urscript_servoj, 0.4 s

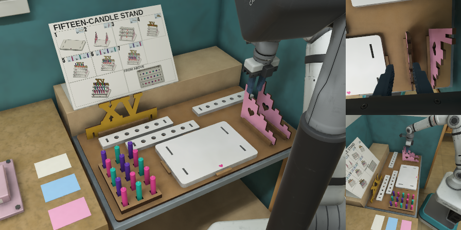R joints 4 24 99 3 53 -28, 604 -32 986, 8 4 -100, 38 -93 0, 30. Torso joints 455. Base. Camera -337 339 1609, 79 -7 -61, -8 -100 1
servoj([0.0770, 0.4114, 1.7316, 0.0558, 0.9180, -0.4972])
rq_move(185)
set_torso([0.455])
set_base([0.000, 0.000, 0.0000])

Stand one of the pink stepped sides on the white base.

servoj([0.0958, 0.5120, 1.7476, 0.0015, 0.8746, -0.5103])
